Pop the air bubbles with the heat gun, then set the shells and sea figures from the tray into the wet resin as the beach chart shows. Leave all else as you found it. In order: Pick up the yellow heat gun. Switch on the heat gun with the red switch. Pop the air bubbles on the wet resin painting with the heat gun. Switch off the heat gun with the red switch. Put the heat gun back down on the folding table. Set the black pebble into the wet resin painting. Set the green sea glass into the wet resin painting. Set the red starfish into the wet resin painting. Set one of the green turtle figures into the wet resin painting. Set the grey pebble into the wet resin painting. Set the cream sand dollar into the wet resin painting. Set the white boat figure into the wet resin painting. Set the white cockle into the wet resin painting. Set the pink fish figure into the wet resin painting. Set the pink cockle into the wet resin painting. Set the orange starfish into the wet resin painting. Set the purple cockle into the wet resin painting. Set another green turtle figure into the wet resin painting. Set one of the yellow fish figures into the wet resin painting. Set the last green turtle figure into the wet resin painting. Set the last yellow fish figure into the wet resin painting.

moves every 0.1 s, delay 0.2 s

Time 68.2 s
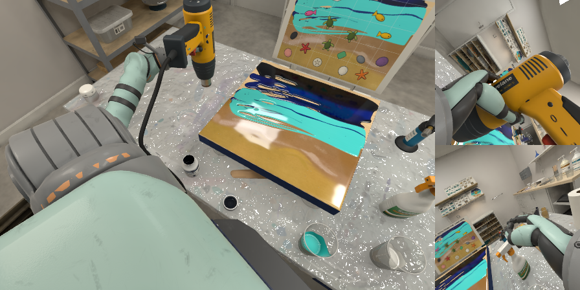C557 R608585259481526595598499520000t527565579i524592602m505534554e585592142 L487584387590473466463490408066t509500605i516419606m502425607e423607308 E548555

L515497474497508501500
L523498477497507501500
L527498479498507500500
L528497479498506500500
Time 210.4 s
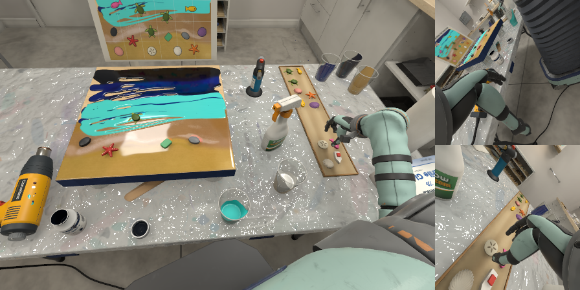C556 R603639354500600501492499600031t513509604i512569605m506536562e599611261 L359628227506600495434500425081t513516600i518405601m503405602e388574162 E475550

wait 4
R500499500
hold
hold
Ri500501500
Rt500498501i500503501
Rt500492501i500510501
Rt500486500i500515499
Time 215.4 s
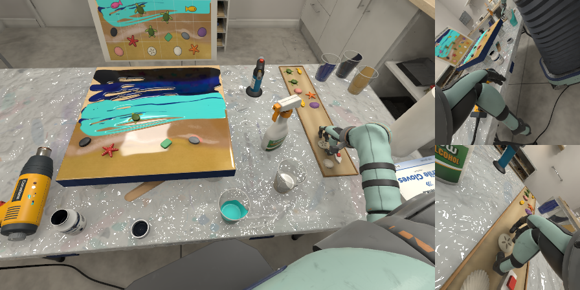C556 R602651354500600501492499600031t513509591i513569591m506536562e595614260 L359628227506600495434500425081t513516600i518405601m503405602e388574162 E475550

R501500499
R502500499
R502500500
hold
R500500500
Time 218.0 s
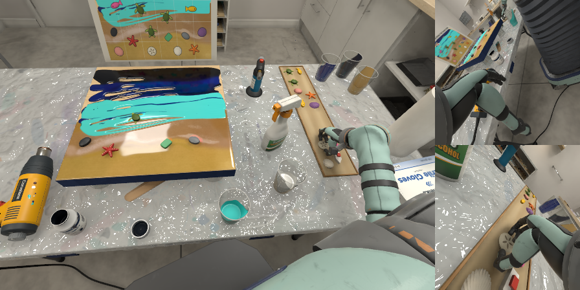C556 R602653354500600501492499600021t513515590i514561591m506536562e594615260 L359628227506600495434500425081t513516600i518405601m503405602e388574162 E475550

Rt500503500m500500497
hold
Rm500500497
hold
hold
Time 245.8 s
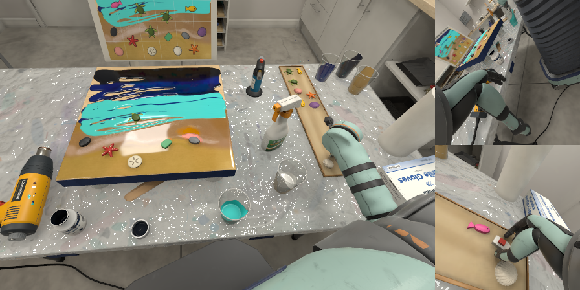C556 R611649341503597526600500491019t513517604i513561605m505536562e599612258 L359628227506600495434500425081t513516600i518405601m503405602e388574162 E475550

Rt500505500i500495500
hold
R500499499t500505500
Rt500504500i500495500
Rt500504500
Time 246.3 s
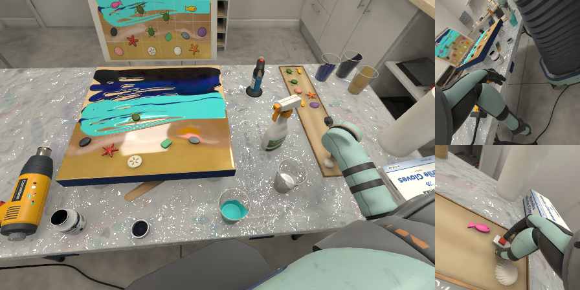C556 R611649341503597526600500491013t513521604i513557605m505536562e599612258 L359628227506600495434500425081t513516600i518405601m503405602e388574162 E475550

Rt500504500i500495500
Rt500502500i500499500
Rt500503499i500496499m500500499
Rt500504498i500495498m500500498
Rt500506499i501494499m500500497
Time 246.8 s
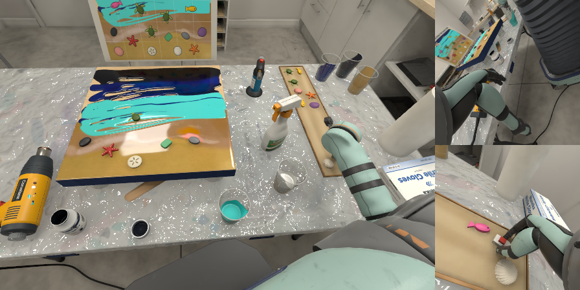C556 R611649341503597526600500491008t513525605i513554606m505536562e599612258 L359628227506600495434500425081t513516600i518405601m503405602e388574162 E475550

hold
Ri501495499m500500497
hold
Rm500500498
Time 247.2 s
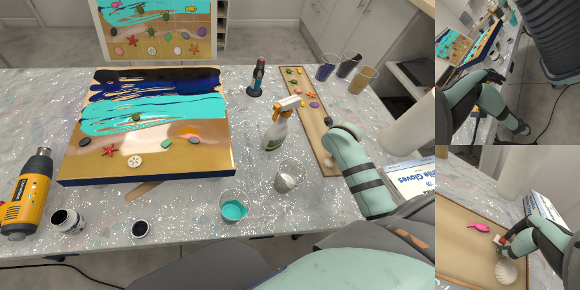C556 R611649341503597526600500491007t513525605i513553606m505537559e599612258 L359628227506600495434500425081t513516600i518405601m503405602e388574162 E475550

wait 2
R501497500
R501494500
R501491500
R500488500e502499502
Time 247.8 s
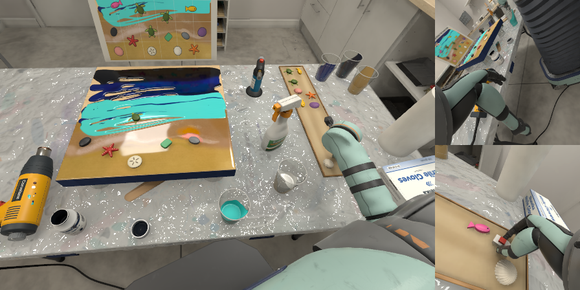C556 R611648341503597526600500491007t513525605i513553606m505537557e599612258 L359628227506600495434500425081t513516600i518405601m503405602e388574162 E475550

R499479504500497500500
R500468510500493500500
R500461515500488500500e510490513
R500458518500484500500
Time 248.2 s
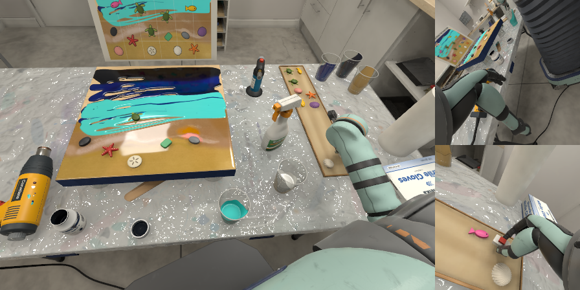C556 R611640342502597526600500494007t513525605i513553606m505537557e599611259 L359628227506600495434500425081t513516600i518405601m503405602e388574162 E475550

R500459520500483500500
R499462522500482500500e518481517
R496463523500482500500
R492464524500482500500
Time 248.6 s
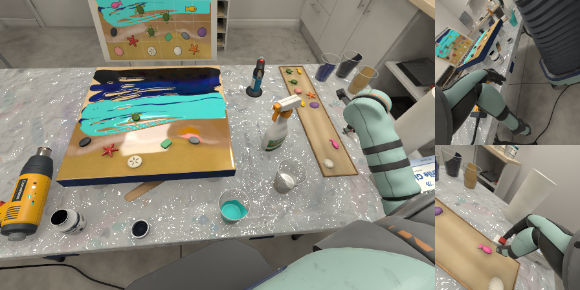C556 R610623351496597525598500518007t513525605i513553606m505537557e604606265 L359628227506600495434500425081t513516600i518405601m503405602e388574162 E475550

R484466526500483500500
R476469528500484501500e502484530
R472471528501486501500
R470473527501487500500
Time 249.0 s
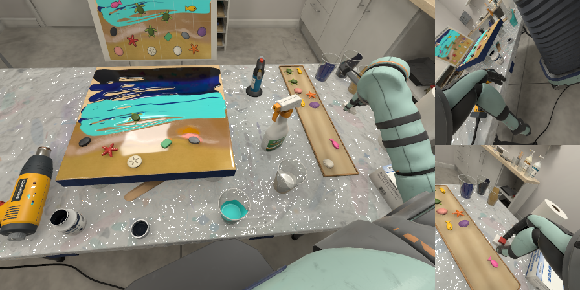C556 R605608362490597523590499543007t513525605i513553606m505537557e609598275 L359628227505600495434500425081t513516600i518405601m503405602e388574162 E475550

R466475527500487500500
R464476526500488501500
R461479523501488501500
R458483519501488500500
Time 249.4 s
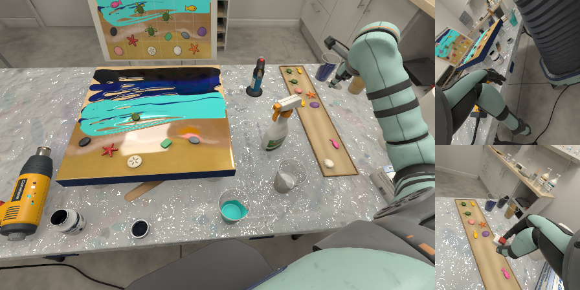C556 R590597375485597520579500561007t513525605i513553606m505537557e607592290 L359628227505600495434500425081t513516600i518405601m503405602e388574162 E475550

R454488514501489500500
R451492510501489501500
R450495508500489501500
R450497506500490501500t501505498m500500499
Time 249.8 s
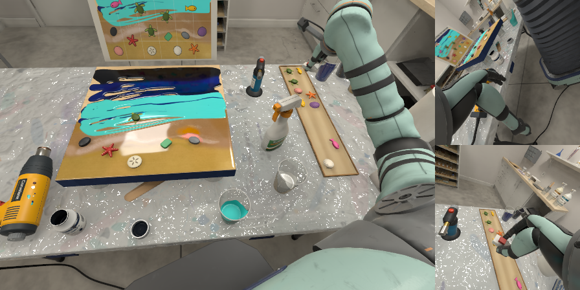C556 R571591383482597518568499574007t513525605i513553606m505537557e599588303 L359628227505600495434500425081t513516600i518405601m503405602e388574162 E475550

R450498504500490501500
R451499501500490501500
R452500498501490501500
R452501496501491501500
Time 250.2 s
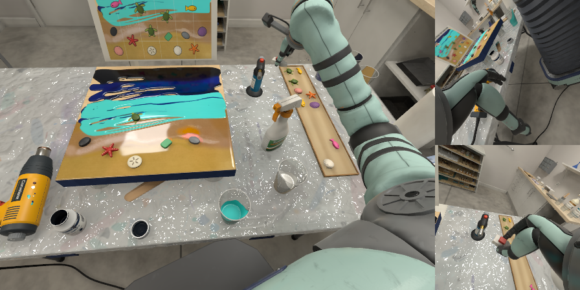C556 R546590385479597514554500584007t513525604i513553606m505537556e586587313 L359628227506600495434500425081t513516600i518405601m503405602e388574161 E475550

R452501495500491501500
R451501495500491501500
R450503496500491501500
R451504496500491501500
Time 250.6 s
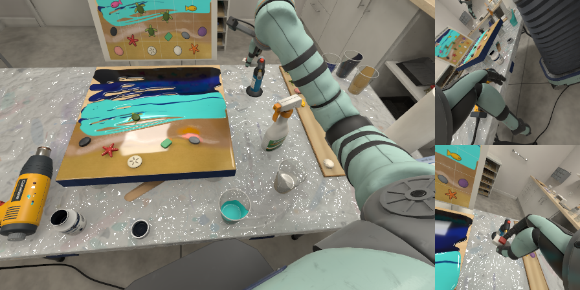C556 R526591384477597511543499590007t513525604i513553606m505537556e577588317 L359628227506600495434500425081t513516600i518405601m503405602e388574161 E475550

R451506496500491501500
R451507495500491501500
R452508494500491501500
R452508494501492501500
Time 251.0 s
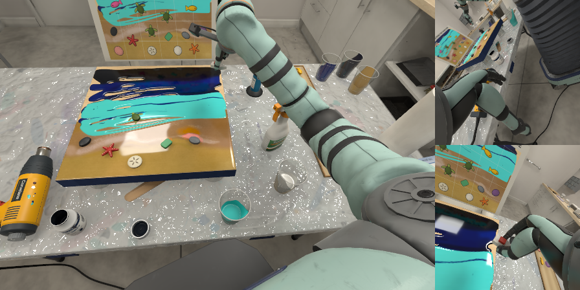C556 R501594382476597507529500596007t513525604i513553606m505537556e560588321 L359628227506600495434500425081t513516600i518405601m503405602e388574161 E475550

R453509495501492501500
R454511496500491500500
R455513496500492500500
R455514495501492501500
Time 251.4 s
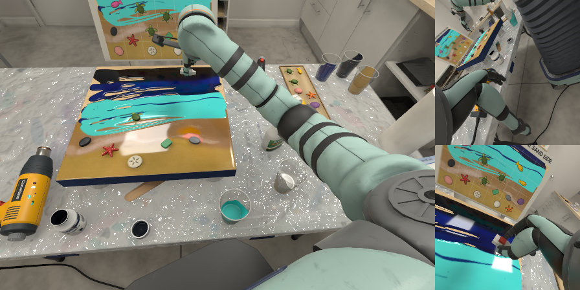C556 R479599380475597504516500599007t513525604i513553606m505537556e547586322 L359628227506600495434500425081t513516600i518405601m503405602e388574161 E475550

R454516495501492501500
R455517496500492501500e470489498
R457519497500492501500
R458520497500493501500
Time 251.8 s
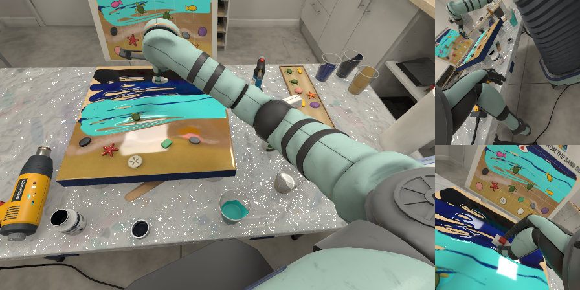C556 R458607379475597501504500600007t513525604i513553606m505537556e533583321 L359628227506600495434500425081t513516600i518405601m503405602e389574161 E475550

R463518497501494501500
R471516497501495502500
R482514499500497501500
R491512500500498501500
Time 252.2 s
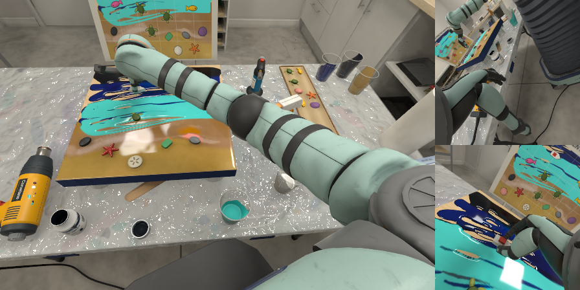C556 R442614378475597499495500600007t513525604i513553606m505537556e522579319 L360628227506600495434500425081t513516600i518405601m503405602e389574161 E475550

R498507500
hold
hold
hold
